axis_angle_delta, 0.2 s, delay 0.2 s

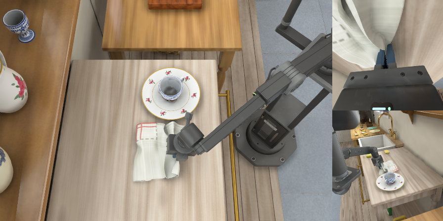R 647 -156 16, 15 -15 -98, -69 70 -21, 3. Camera 862 46 1039, -27 -30 -92, -72 70 -2

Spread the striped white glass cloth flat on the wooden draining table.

position: -0.1 0.0 0.5; rotation: 0.31 0.95 0.04 0.3; gripper: 0.0
